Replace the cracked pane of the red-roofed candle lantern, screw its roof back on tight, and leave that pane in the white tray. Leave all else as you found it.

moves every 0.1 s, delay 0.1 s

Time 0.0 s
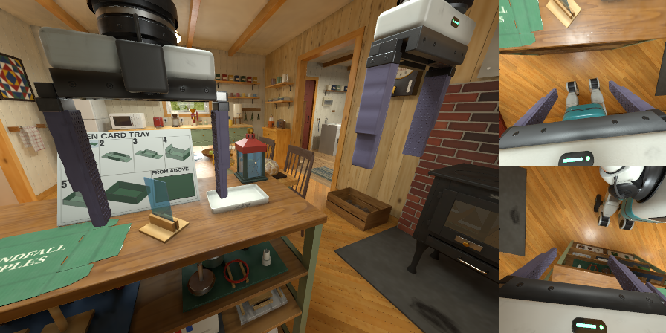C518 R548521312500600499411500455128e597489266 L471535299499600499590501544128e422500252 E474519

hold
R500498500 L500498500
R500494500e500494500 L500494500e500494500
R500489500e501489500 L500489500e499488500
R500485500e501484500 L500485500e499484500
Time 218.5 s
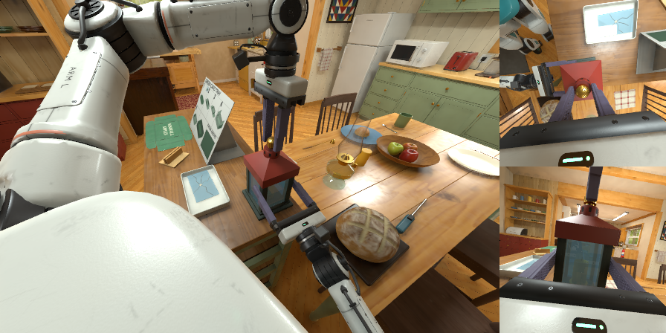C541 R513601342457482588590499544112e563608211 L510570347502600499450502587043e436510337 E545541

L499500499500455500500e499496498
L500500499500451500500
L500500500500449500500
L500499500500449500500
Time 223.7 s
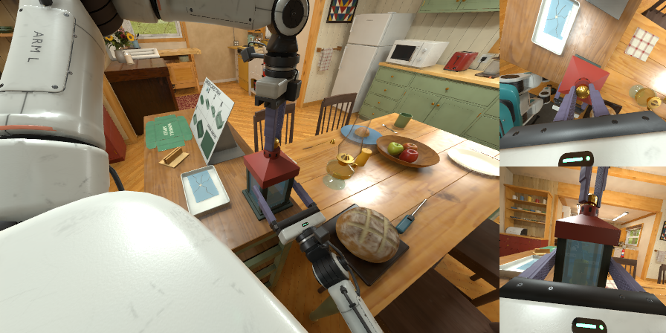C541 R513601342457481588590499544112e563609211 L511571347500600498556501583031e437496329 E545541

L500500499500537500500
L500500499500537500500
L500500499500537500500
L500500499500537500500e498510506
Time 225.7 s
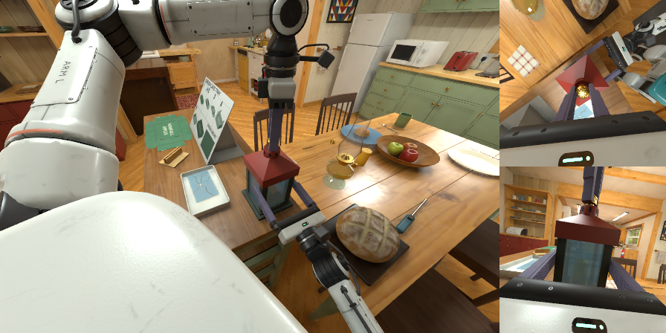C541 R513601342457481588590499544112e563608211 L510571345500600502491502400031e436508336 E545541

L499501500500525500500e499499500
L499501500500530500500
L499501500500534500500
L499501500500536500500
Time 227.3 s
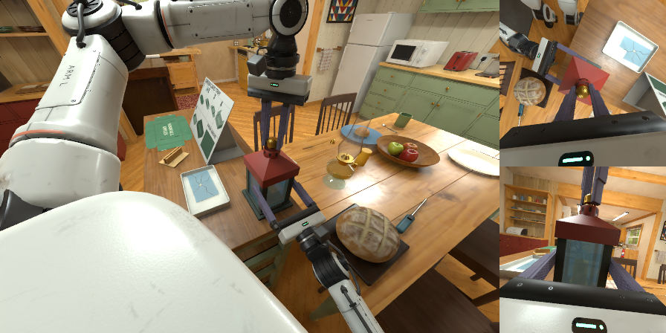C541 R513600342457481588590499544112e563608211 L510571347502600500414502551031e436509337 E545541

L499500500500532500500
L499500500500528500500
L499500500500522500500
L499500500500516500500
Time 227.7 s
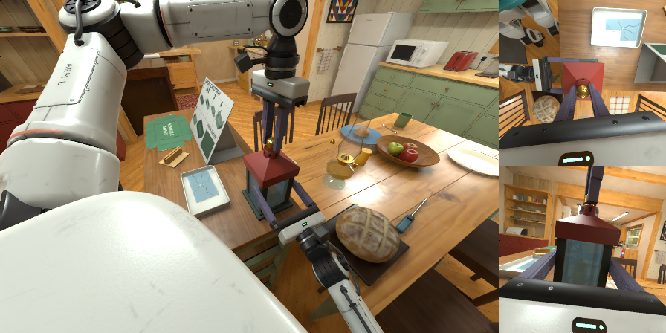C541 R513601342457481588590499544112e563608211 L510571347501600499445502583031e436509336 E545541

L499500500500510500500
hold
hold
L499500500500500500515
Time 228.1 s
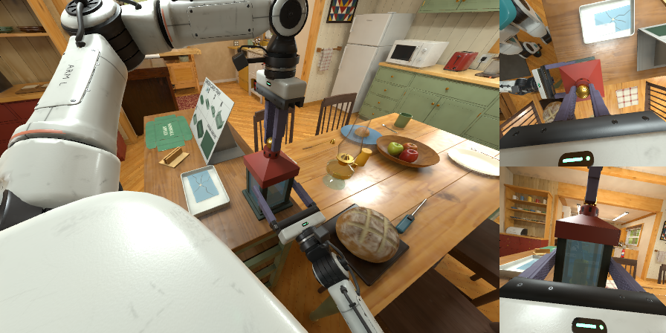C541 R513601342457481588590499544112e563609211 L510571347501600499459502591031e436509337 E545541

L499500500500500500512
hold
hold
L501500500500499499500
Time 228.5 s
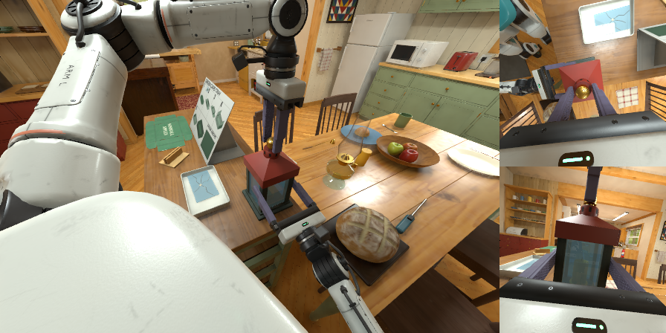C541 R513601342457481588590499544112e563609211 L510571347501600499460502591046e436509337 E545541

hold
L501499500500498500500
L500499500500491500500
L500500500500481500500
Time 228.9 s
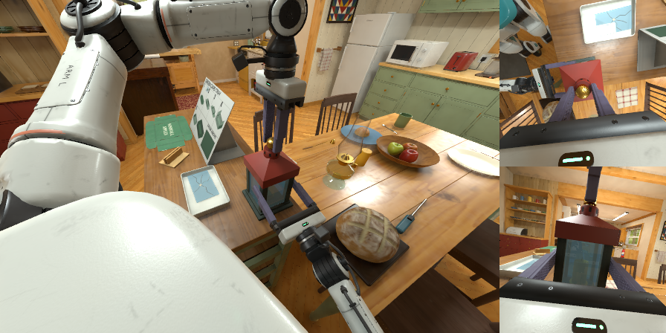C541 R513601342457481588590499544112e563609211 L510571347502600499456502590043e436509337 E545541

L500501500500469500500
L500501500500458500500
L500500500500452500500
L500500500500450500500e501495498
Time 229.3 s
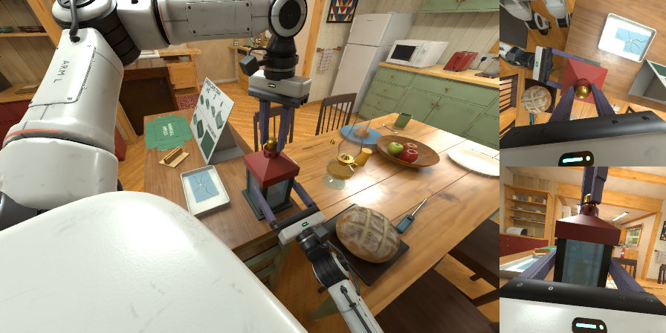C541 R513601342457481588590499544112e563609211 L510571347502600500417502556043e436507335 E545541

L500499500500450500500
L500500500500450500500
L500500500500450500500
L500500500500449500500
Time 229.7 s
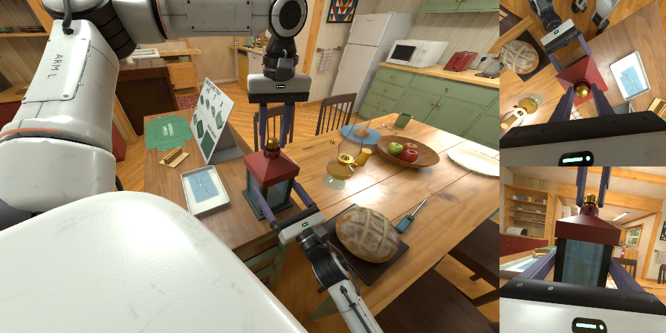C541 R513601342457481588590499544112e563609211 L509571346502600501402502482043e436504334 E545541

L500500500499449500500
L500500500499450500500
L500499500500450500500e502493496
L500500500500449500500
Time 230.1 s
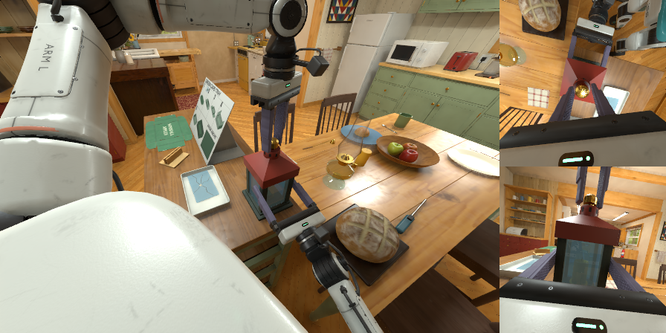C541 R513601342457481588590499544112e563609211 L509571345501600502442502418043e436500332 E545541

L500500500500449500500
L500500500500450500500
L500500500499450500500
L500500500499450500500e502499499
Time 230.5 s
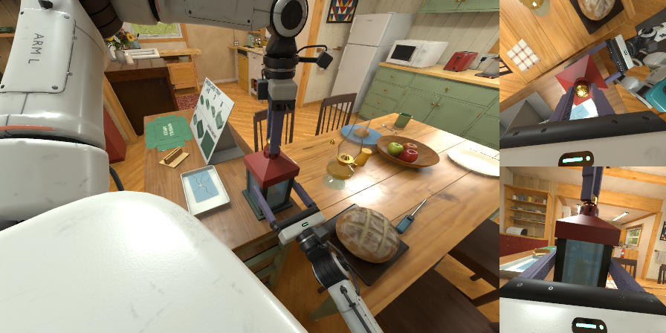C541 R513601342457481588590499544112e563609211 L510571345499600502516502401043e437496329 E545541

L501500500500449500500e501502501
L500501500500449500500e500502501
L500500500500450500500e500500500
L499500500499450500500e500501501
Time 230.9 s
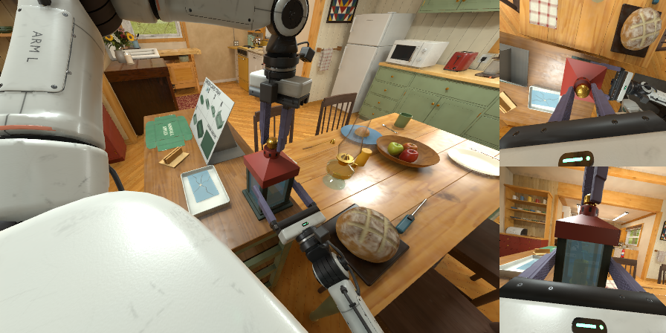C541 R513601342457481588590499544112e563609211 L511571345499600501581501441043e437496329 E545541

L500500500499449500500
L500500500500449500500e500500500
L500500500500450500500
L499501500500450500500e499502501
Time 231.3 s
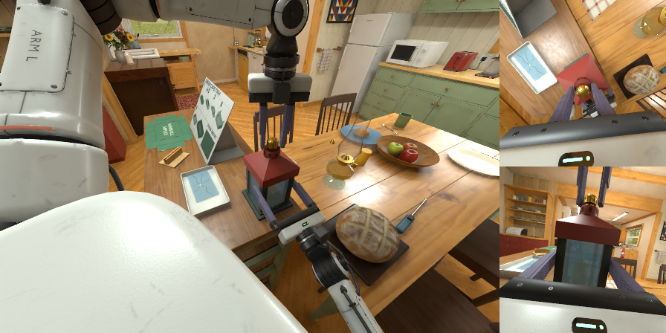C541 R513601342457481588590499544112e563609211 L512571346499600499599501515043e437495328 E545541

L500499500500450500500
L500500500500450500500e499502502
L500500500500451500500
L500501501499454500500e501496497
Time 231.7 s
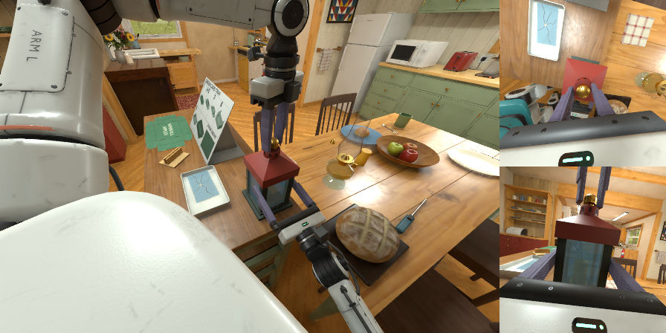C541 R513601342457481588590499544112e563609211 L511571346500600499561501579043e437495328 E545541

L500500500500464500500
L500500500500475500500
L500499500500487500500
hold
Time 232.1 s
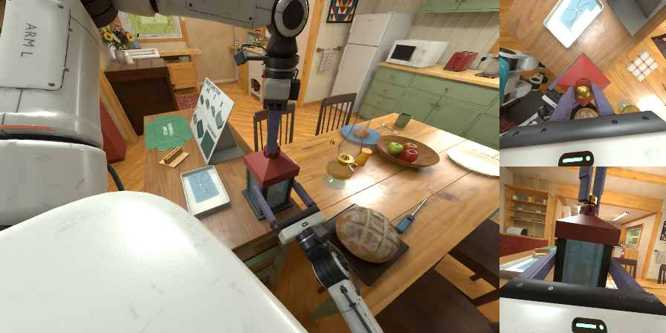C541 R513601342457481588590499544112e563609211 L511571347501600498517502599043e438493327 E545541

L500500500
hold
L500500500500501500460
L500501500500500500460
L500501500500500500460
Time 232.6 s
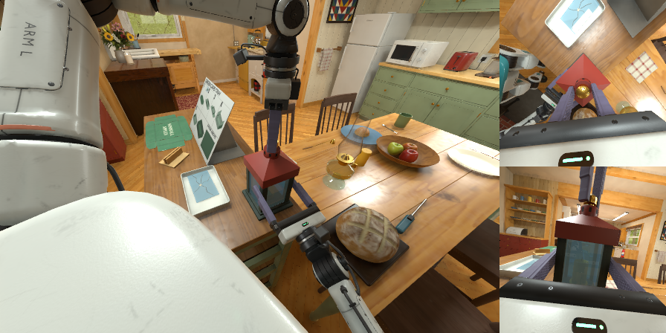C541 R513601342457481588590499544112e563609211 L511571347500600498516502599043e438493326 E545541

hold
L500500500500500500465
hold
L500499500500501500500
L500499500500505500500
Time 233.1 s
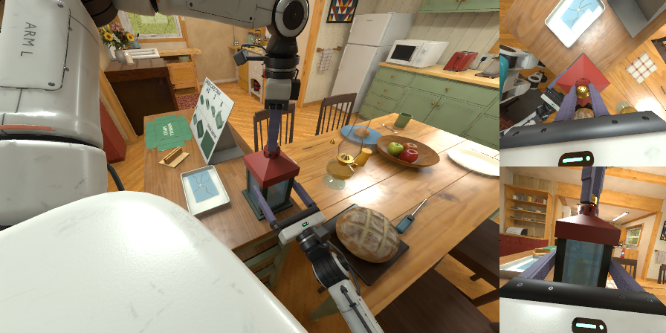C541 R513601342457482588590499544112e563608211 L511571347500600498516502599030e439493327 E545541

L500499500500510500500
L500499500500517500500
L500499500500523500500
L500499500500529500500
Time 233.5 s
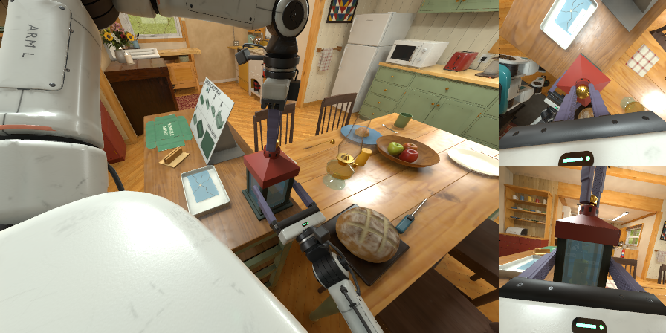C541 R513601342457482588590499544112e563608211 L511571347500600498531502595030e438494327 E545541

L500499500500534499500
L500499499500535499500
L500499499500536500500
L500499499500536500500e497510506
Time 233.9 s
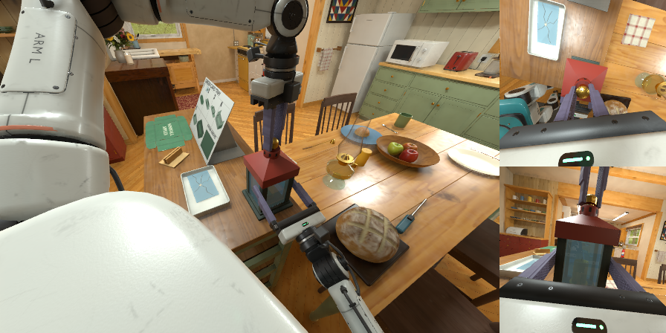C541 R513601342457481588590499544112e563609211 L511571346500600498572502569030e437496329 E545541

L500499499500536500500
L499499499500536500500
L499499499500535500500
L499499499500529500500
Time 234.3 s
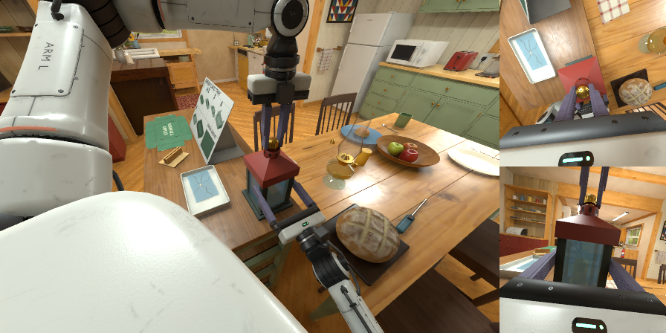C541 R513601342457481588590499544112e563608211 L512571346499600499598502521030e437500331 E545541

L499499499500523500500
L499499499500526500500
L499499499500533500500
L499499499500536500500
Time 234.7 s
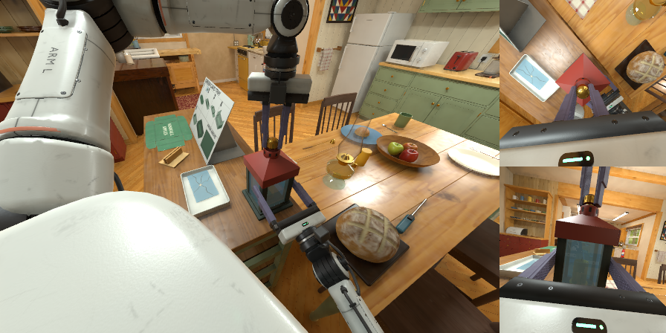C541 R513601342457481588590499544112e563608211 L511571345498600499598502479030e437502332 E545541

L499499499500536500500e498509505
L499499499500536500500
L499499499500536500500
L499499499500536500500
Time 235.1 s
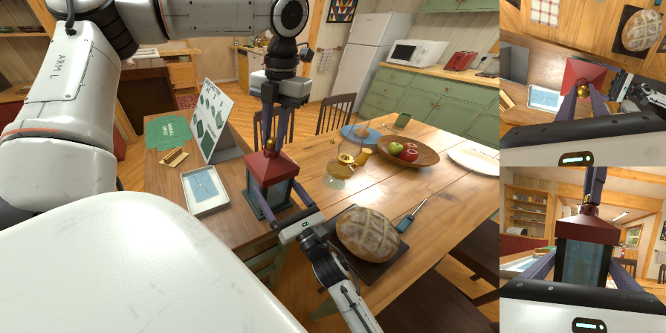C541 R513601342457482588590499544112e563608211 L511571345498600501572502430030e436505334 E545541

L499499499500536500500
L498499499500536500500
L498499499500536500500
L498499499500536500500e498507503
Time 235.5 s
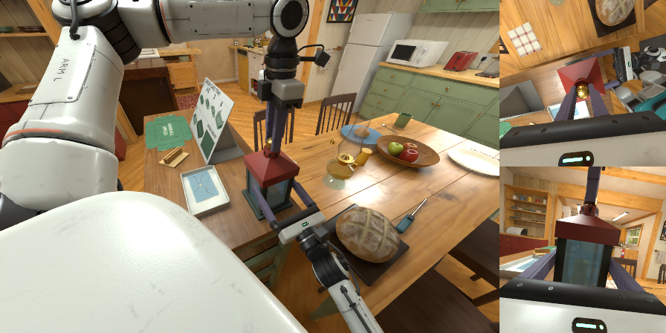C541 R513601342457481588590499544112e563609211 L510571345499600501524502403030e436506335 E545541

L498499500500534500500
L498499500500528500500
L498499500500523500500
L498499500500527500500e498496498
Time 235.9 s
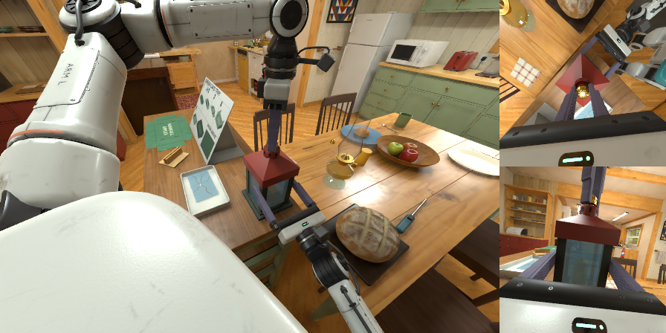C541 R513601342457481588590499544112e563608211 L510571345500600502475502403030e436509336 E545541

L498499500500533500500
L498499500500535500500
L498499500500536500500
L498499500500536500500
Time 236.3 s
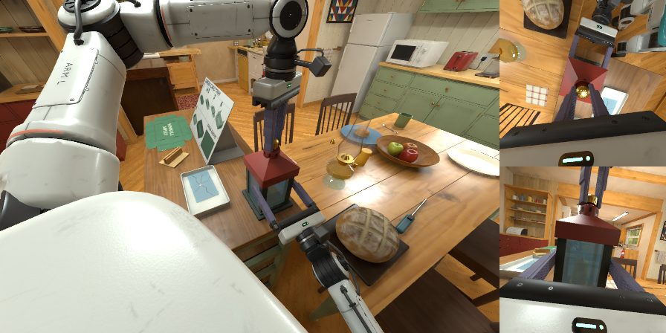C541 R513601342457481588590499544112e563608211 L509571345501600502434502425030e436508336 E545541

L498499500500536500500e499497499
L498499500500536500500
L499499500500536500500
L499499500500536500500
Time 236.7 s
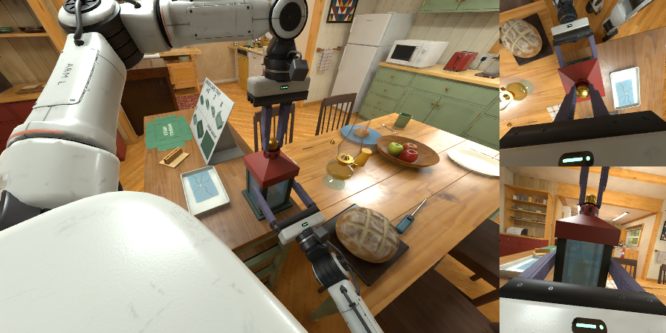C541 R513601342456481588590499544112e563609211 L509572346501600501404502472030e436509336 E545541

L499499500500536500500e499498498
L499499500500536500500
L499499500500534500500
L500499500500528500500
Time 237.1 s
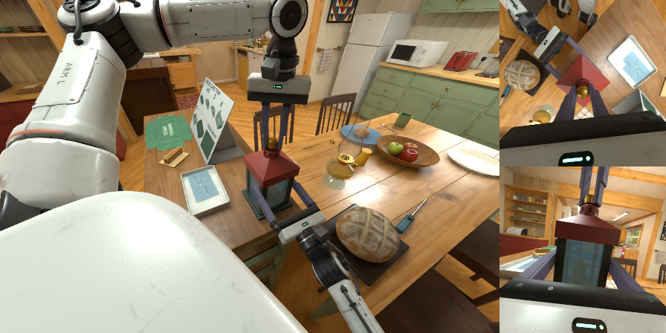C541 R513601342456482588590499544112e563608211 L510571347502600500404502527030e436508336 E545541

L500499500500523500500
L500499500500527500500e500498499
L500499500500532500500
L500499500500530500500
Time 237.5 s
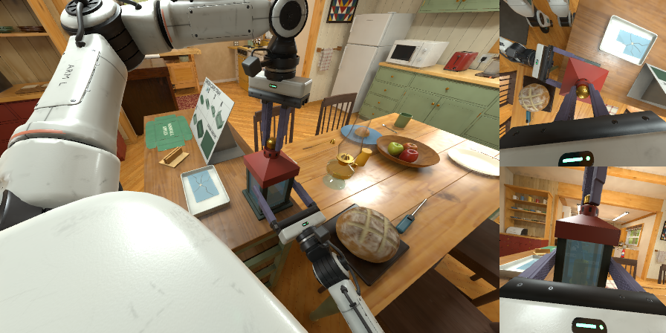C541 R513601342456482588590499544112e563608211 L510571347502600500423502564030e436509336 E545541

L499499500500526500500
L499499500500519500500
L500500500500513500500
L500500500500507500500
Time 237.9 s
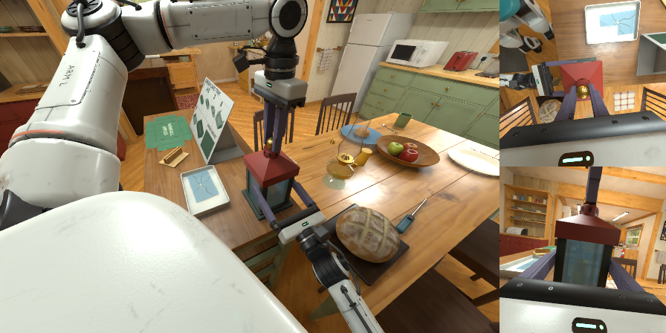C541 R513601342456482588590499544112e563608211 L510571347501600499453502589030e436509337 E545541

hold
hold
L500500500500500500515
L500500500500500500513
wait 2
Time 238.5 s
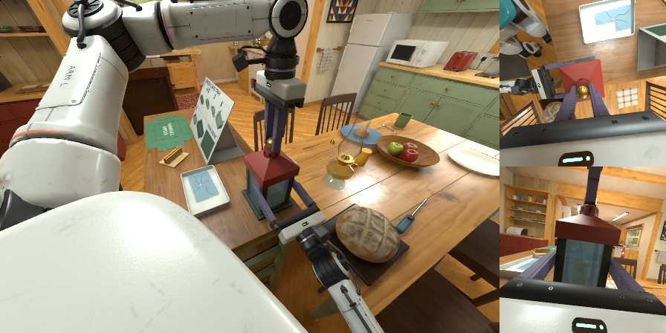C541 R513601342456481588590499544112e563608211 L510571347501600499459502591030e436510337 E545541

hold
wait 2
L500499500
L500499500500498500500
L500499500500489500500
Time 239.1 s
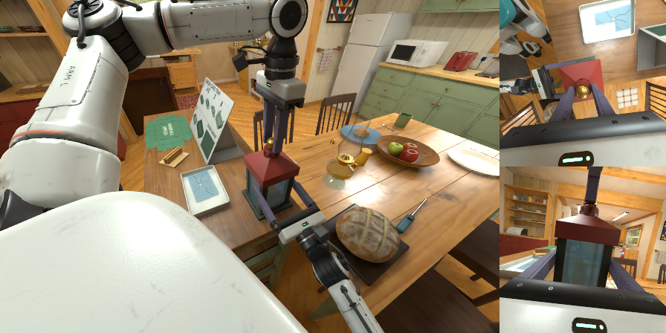C541 R513601342456481588590499544112e563608211 L510571347501600499459502591043e436510337 E545541

L500499500500477500500
L500499500500463500500
L500500500500453500500
L500500500500448500500
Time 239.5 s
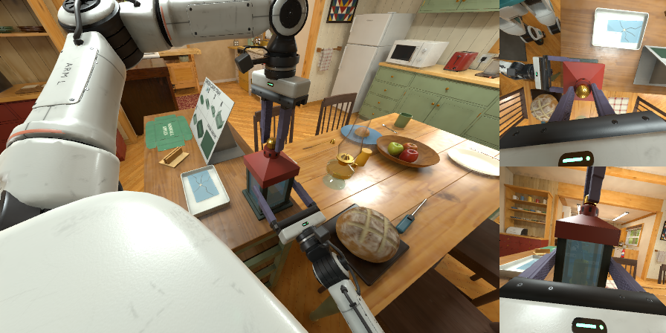C541 R513601342456481588590499544112e563608211 L510571347502600499431502572043e436508336 E545541

L500500499500447500500
L500500500500447500500
L500500500500448500500
L500500500500448500500
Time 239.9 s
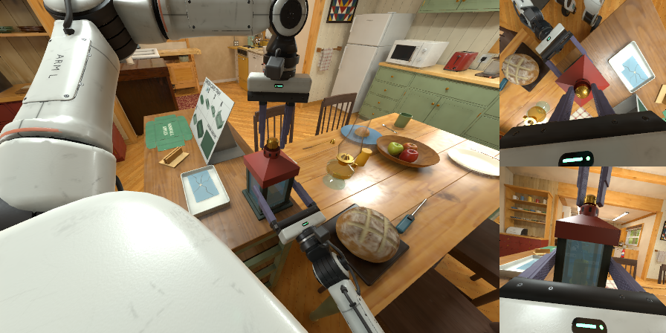C541 R513601342456481588590499544112e563608211 L509571347502600501400502500043e436504334 E545541

L500500500500447500500
L500500500500447500500e501493496
L500500500500447500500
L500500500500447500500
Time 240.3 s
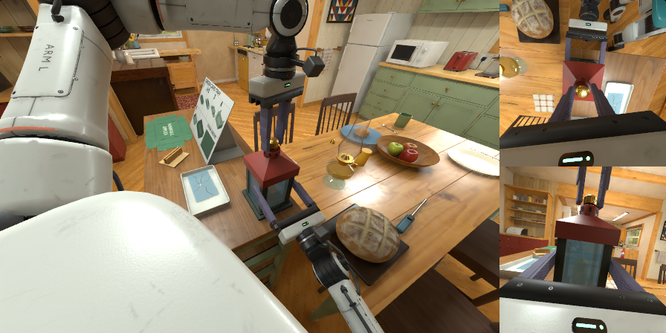C541 R513601342456481588590499544112e563608211 L509571346501600502431502428043e436500332 E545541

L500500500499448500500
L500500501500448500500
L500499501500447500500e501495497
L500499500500447500500e500499499
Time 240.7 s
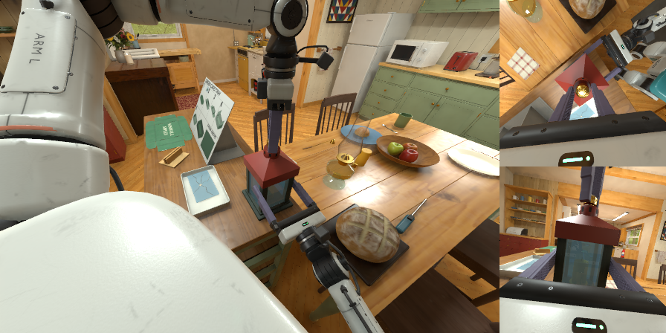C541 R513601342456481588590499544112e563608211 L510571345499600502504502400043e437496329 E545541

L499500500499448500500e500501500
L500500500499448500500e500500500
L500500500500447500500e500502502
L500501499500447500500
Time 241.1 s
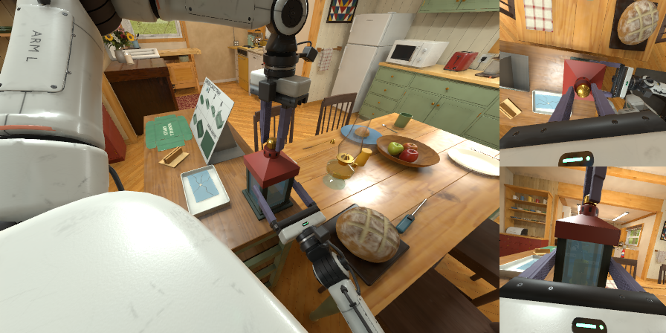C541 R513601342456481588590499544112e563608211 L511571345499600500575501434043e437495328 E545541

L500501499500449500500e499502501
L500500500500459500500
L500500500499471500500
L501499500500484500500
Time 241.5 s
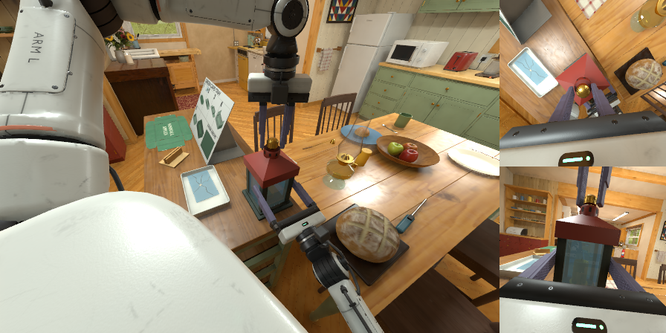C541 R513601342457481588590499544112e563608211 L511571345499600499600501502043e437496329 E545541

L500500500
hold
hold
L500500500500500500460
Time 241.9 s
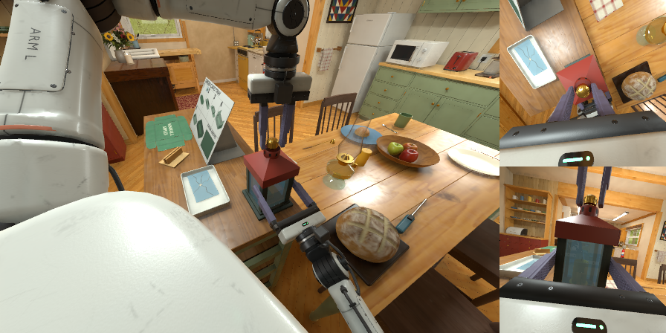C541 R513601342457481588590499544112e563608211 L512571346499600499599501516043e438494328 E545541

L500500500500500500460
L500500500500500500460
hold
L499500500500500500469
hold
L499500500500503500500
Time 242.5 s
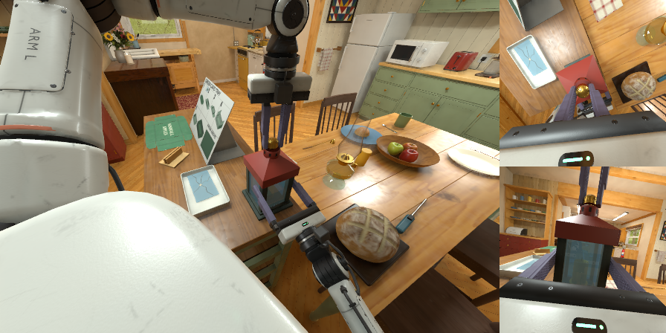C541 R513601342457481588590499544112e563609211 L512571346499600499599501516031e438494328 E545541

L499500500500507500500
L499500500500513500500
L499500500500518500500
L499500500500522500500
